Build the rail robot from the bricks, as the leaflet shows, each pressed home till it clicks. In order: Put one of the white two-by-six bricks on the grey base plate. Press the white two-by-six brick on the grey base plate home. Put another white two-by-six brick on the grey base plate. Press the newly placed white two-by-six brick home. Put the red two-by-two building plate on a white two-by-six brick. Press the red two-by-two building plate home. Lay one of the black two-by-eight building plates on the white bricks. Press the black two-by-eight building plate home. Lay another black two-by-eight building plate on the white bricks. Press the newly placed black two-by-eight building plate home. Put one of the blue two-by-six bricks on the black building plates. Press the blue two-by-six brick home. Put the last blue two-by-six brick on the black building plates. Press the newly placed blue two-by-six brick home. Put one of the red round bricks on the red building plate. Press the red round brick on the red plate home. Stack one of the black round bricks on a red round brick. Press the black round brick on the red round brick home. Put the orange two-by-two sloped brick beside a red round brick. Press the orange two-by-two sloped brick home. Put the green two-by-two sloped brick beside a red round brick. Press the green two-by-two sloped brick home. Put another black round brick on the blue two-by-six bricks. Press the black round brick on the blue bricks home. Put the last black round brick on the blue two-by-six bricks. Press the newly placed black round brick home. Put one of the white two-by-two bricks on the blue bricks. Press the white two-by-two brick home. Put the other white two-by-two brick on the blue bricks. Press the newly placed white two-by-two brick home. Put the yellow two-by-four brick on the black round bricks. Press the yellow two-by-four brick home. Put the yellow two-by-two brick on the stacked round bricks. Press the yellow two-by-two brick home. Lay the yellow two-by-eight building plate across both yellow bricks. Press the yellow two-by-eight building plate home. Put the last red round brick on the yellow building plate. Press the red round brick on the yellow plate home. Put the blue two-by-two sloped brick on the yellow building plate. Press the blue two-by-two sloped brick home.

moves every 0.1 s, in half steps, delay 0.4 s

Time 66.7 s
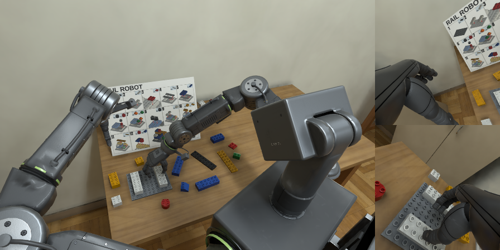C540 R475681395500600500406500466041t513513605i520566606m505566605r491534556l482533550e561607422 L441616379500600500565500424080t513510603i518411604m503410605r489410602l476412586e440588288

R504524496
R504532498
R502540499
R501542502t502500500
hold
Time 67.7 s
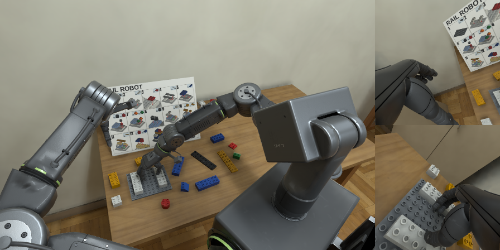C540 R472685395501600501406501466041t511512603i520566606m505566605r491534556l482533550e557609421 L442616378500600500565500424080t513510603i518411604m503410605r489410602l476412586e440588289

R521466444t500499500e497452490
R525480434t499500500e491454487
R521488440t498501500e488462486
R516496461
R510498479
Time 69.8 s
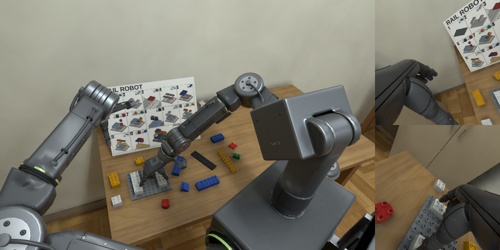C540 R476680384500600500406500466061t512489603i513589604m505537564r491534556l482533550e557599419 L441616379500600500565500424080t513510603i518411604m503410605r489410602l476412586e440588288

R601508568500486500500t500510502i500491502m500500499r500500499e609524544
R623512584500484500500t500501500i500501499m500500501r500500501e636534543
R630512594500482500500t500504501i500498500r499500500e653548537
R631510595500480500500t500512501i500492501m500500498r500500498l500500499e653556524
R628508594499480498500t500500498i500503498m500500501r500501500l500500501e649558510
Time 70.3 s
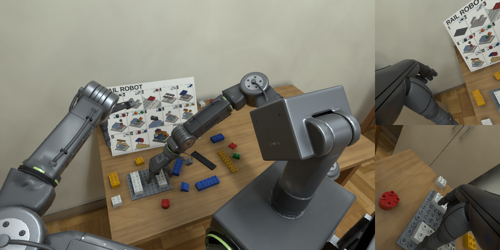C540 R485680390499600500408500462051t512496605i513581606m506537562r492534555l482533550e568600423 L441616379500600500565500424080t513510603i518411604m503410605r489410602l476412586e440588288

R628506594499480498500t500499496i500506497m500500501r500500501l500500501e635552497
R629506596501480497500t500497493m500500501r500500501l500500501e625542486
R633506599501480497500t500501493i500499490e614536478
R635506600499480498500t500503494i500498494e603530473
R635504600499480498500t500505493i500497494e588524471
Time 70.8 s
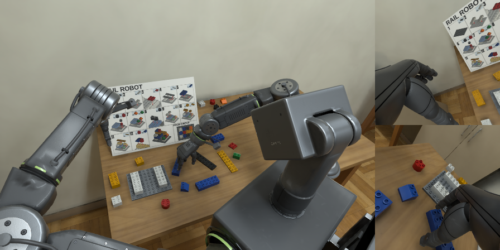C540 R511682410499600500413499450042t513502604i513576607m505537562r492534555l482533550e599610428 L441616379500600500565500424080t513510603i518411604m503410605r489410602l476412586e440588288

R633504599499480498500i500496494e567516473
R630506598501480497500t500505495i500496494e552512478
R629510596501480497500i500496494e537508484
R617508585502482499500t500504498i500496497
R598506569500484500500t500505500i500495500m500500499r500500499l500500499
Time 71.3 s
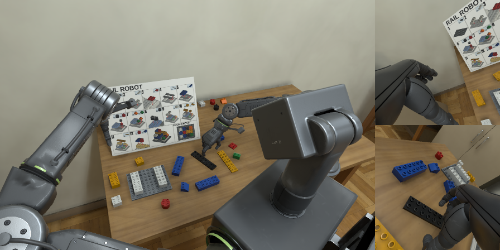C540 R539683431499600500421499438036t513506594i513574597m505537562r492534555l482533550e621616423 L441616379500600500565500424080t513510603i518411604m503410605r489410602l476412586e440588288

R568502546t500510498i501490498m500500497r500500498l500500498
R538498526501494497500t500502499i500499499m500500501r500500501l500499500
Rt500497499m500500501r500500501l500500501
hold
hold
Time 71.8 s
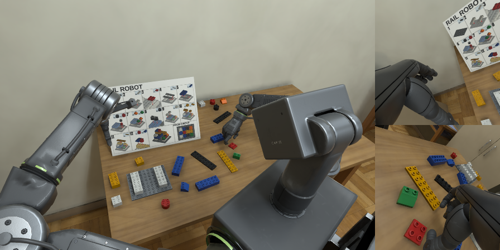C540 R561685448499600499430499429024t513514591i513565592m505537561r492534555l482533549e628618420 L441616379500600500565500424080t513510603i518411604m503410605r489410602l476412586e440588288

Rt500499500
hold
hold
R498498496
hold
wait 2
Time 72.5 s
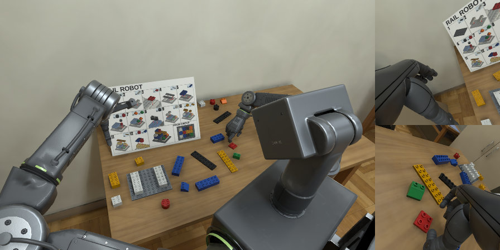C540 R563685450500600500430500428028t513511590i513567591m505537562r492534556l482533550e628618420 L441616379500600499565500424080t513510603i518411604m503410605r489410602l476412586e440588288

R500512496
R499526494
R498538492
R500542491
R500542491
R503538492
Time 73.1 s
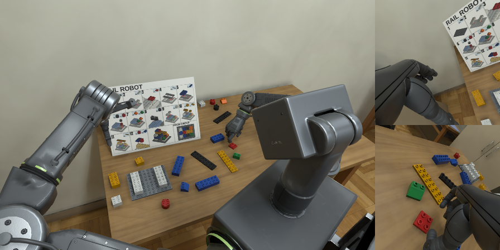C540 R563687449500600500430500428028t513511590i513567591m505537562r492534556l482533550e627619420 L441616379500600499565500424080t513510603i518411604m503410605r489410602l476412586e440588288

R502528495
R502516495
hold
hold
R501502497500498500500
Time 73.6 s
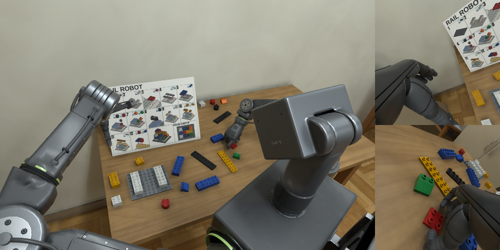C540 R563695448500600500430500428028t513511590i513567591m505537562r492534556l482533550e626621421 L441616379500600499565500424080t513510603i518411604m503410605r489410602l476412586e440588288

Rt501505500i501495501
Rt501511500i501489501
Rt501511500i501489501
Rt501508500i500495500
Rt500501500i500497499
Rt501505498i502490496m500500498r500500498l501500498
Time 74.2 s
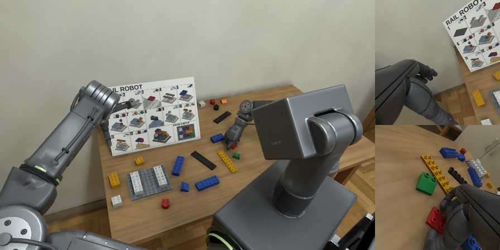C540 R563696448500600500431500428025t513513590i513565591m505537562r492534556l482533550e626621421 L441616379500600500565500424080t513510603i518411604m503410605r489410602l476412586e440588288

Rt501512495i503483492m500500497
Rt502516494i504482491r500500497
R502498499t502518493i504480490m500500497l500500498
R502492499t502520492r500500498
R502482499i500480490m500500497r500500498l500500498
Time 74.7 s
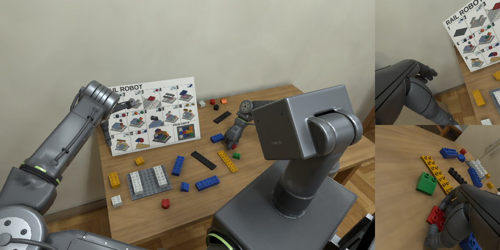C540 R563696448500600500431500428016t514519590i514558591m505537561r492534555l482533549e626621421 L441616379500600500565500424080t513510603i518411604m503410605r489410602l476412586e440588288

R499470498r500500498l501500498
R499460498
R497456499t502519492i502481490m500500498r500500498l500501498e504484500
R498456501e504484498
R499462498t502517493i501482491m500500498r500501498l500500498e503486501
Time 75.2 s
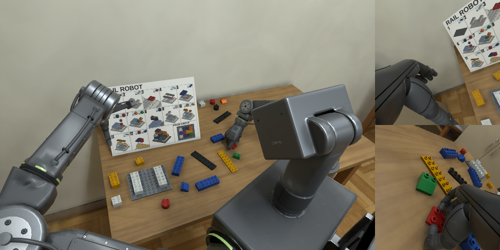C540 R563694448500600500431500428016t514518591i515558592m505537557r492534551l482533547e626621420 L441616379500600499565500424080t513510603i518411604m503410605r489410602l476412586e440588288

R501472497m500501498l500501498
Ri503483492
Rt501516493r500501499
Ri503484492
hold
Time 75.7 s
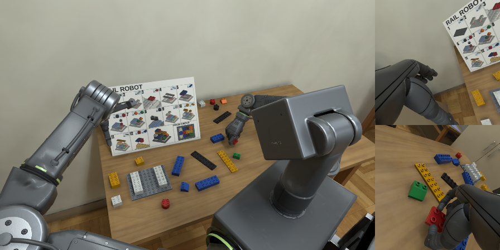C540 R563686448500600500431500428016t514518592i514557592m505537554r492534549l482534544e628618420 L441616379500600499565500424080t513510603i518411604m503410605r489410602l476412586e440588288

Rr499501499
R498498496t501514494i503485493
R485498488500502500500t500512495i502487494
R469498478499506498500t500511495i502488495
R447496466499508498500t500510496i502489496
R431496456497510499500t500509496
R419496451497510499500i502490496
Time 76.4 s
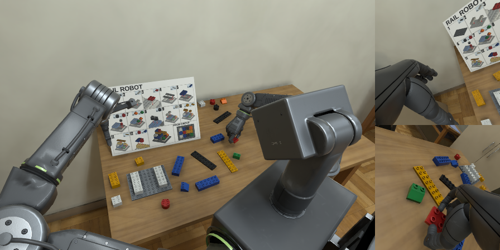C540 R563685448500600500431500428017t515518592i514557592m505538553r491536547l482535543e628618420 L441616379500600499565500424080t513510603i518411604m503410605r489410602l476412586e440588288

R416498448497512499500t500508496
R413494447497512499500e456490520 Le499502503
R412492446497512499500
R413490447497512499500i501491496
R415492447497512499500
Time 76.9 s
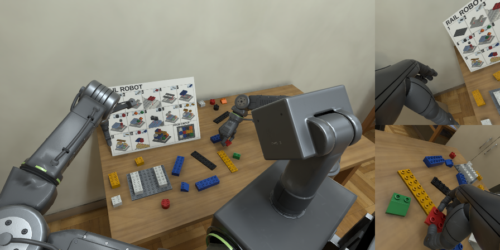C540 R550685440501600499427500432017t514518591i514558592m505538553r491536547l482535543e623618422 L441616379500600499565500424080t513510603i518411604m503410605r489410602l476412586e440588288

R415492447497512499500t499507497
R414494445497512499500e435488517
R415494447497512499500e434486515
R415494447497512499500t500507497e428486514
R415494447497512499500e425488511
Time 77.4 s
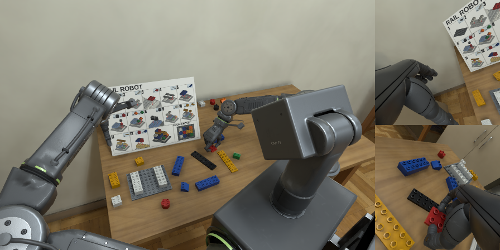C540 R532684430503600496421500439017t515519591i514558592m505538553r491536547l482535543e613616426 L441616379500600499565500424080t513510603i518411604m503410605r489410602l476412586e440588289

R414494445497512499500e421488508
R413492443497514499500e420486505
R415490442497514499500e420480500
R418492443497512499500e418482497
R419494447497512499500e413484492
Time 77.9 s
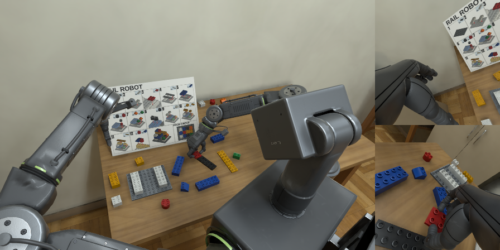C540 R514683419504600494416500446017t514519591i514558592m505538553r491536547l482535543e597613429 L441616379500600499565500424080t513510603i518411604m503410605r489410602l476412586e440588288

R416494448498512501500
R414496449498512501500
R417496450497512499500
R423498454497512499500
R442508464e434498480
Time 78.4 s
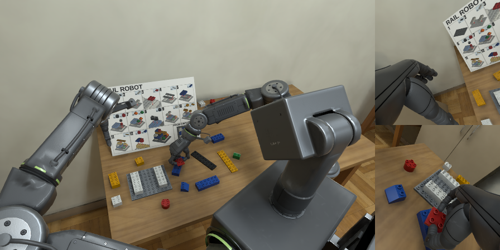C540 R496681407506599491411501453017t514519591i514558592m505538553r491536547l482535543e580609428 L441616379500600499565500424080t513510603i518411604m503410605r489410602l476412586e440589288

R461520477
R482526491
R495524498
hold
hold
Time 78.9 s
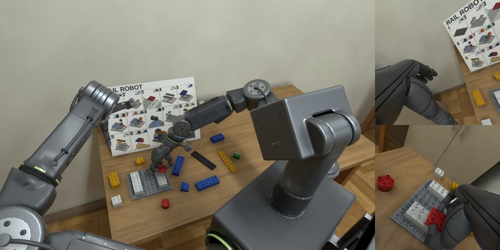C540 R480682398506599489408501460017t514519591i514558592m505538553r491536547l482535543e564608424 L441616379500600500565500424080t513510603i518411604m503410605r489410602l476412586e440589288

hold
hold
R502500499
R502500499500502500500
R504504500496504496500
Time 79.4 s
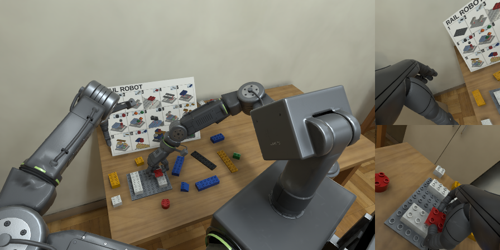C540 R479686397505599489408501461017t514519591i514558592m505538553r491536547l482535543e563610423 L441616379500600500565500424080t513510603i518411604m503410605r489410602l476412586e440589288

R508506503492504488500
R511508504488506486500
R509506504488506486500
R508506503490504489500
hold
R502502499
R500500500
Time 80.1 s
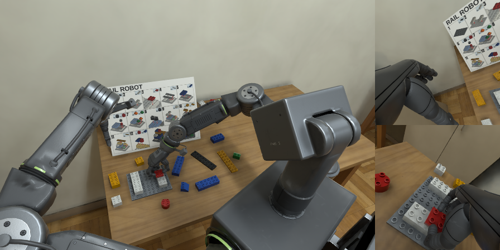C540 R480687397511598484407504463017t514519591i514558592m505538553r491536547l482535543e563612424 L441616379500600500565500424080t513510603i518411604m503410605r489410602l476412586e440589288

R498500501
R497502499
R499502498
R503504496
R504502496
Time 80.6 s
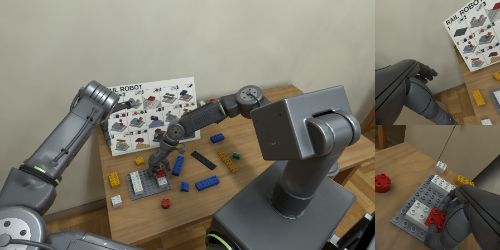C540 R480688398514597481407507464017t514518591i514558592m505538553r491536547l482535543e562614423 L441616379500600500565500424080t513510603i518411604m503410605r489410602l476412586e440589288

hold
hold
R504502500
hold
Rt499507497
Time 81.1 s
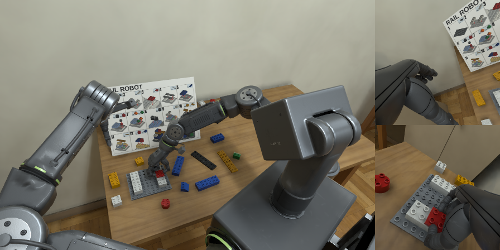C540 R480688398514597481407507464017t514518591i514558592m505538553r491536547l482535543e562614423 L441616379500600500565500424080t513510603i518411604m503410605r489410602l476412586e440589288

R502504499
hold
R501506497
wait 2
R504504498t499504499i501495499
R504502498t500501500i500500501
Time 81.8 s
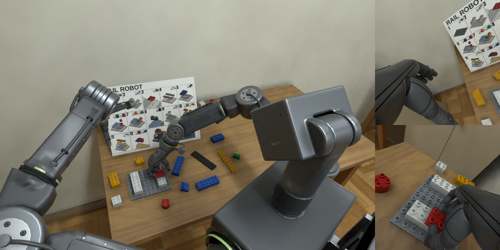C540 R480688398514597481407507464017t514518591i514558592m505538553r491536547l482535543e562614423 L441616379500600500565500424080t513510603i518411604m503410605r489410602l476412586e440589288

Rt500499500i500501500
Rt500498500i500502500
R502500499t500497500i500502499
R502498499t499496500i499503500
R503482501t499494500i499506500m500499503r500500502l500499503
R498470501501500502500t499497500m500499506r500499503
R476468501500502509500m500498506r500498506l500499505
R453480501500504513500m500500505e478506491
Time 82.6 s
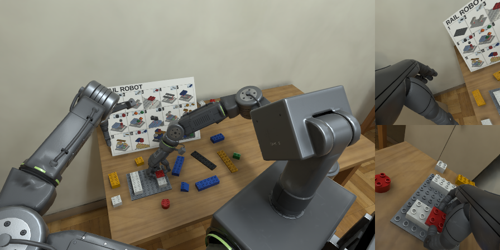C540 R480688398514597481407507464020t514516591i514560592m505538553r491536547l482535543e562614423 L441616379500600500565500424080t513510603i518411604m503410605r489410602l476412586e440589288

R453492501500504513500m500500504r500500503e475512490
R470500499500502509500r500500502l500500501e483510493
R490506498l500500501
R499510498r500500502
R504516498l501500501
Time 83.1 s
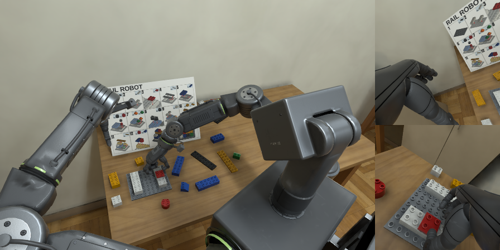C540 R475684398510598481406502465026t513512591i513566592m505536560r491534553l482534548e560613423 L441616379500600500565500424080t513510603i518411604m503410605r489410602l476412586e440588288

R504520498
R504524498
R504528498t501500500l500499501
R503528496
hold
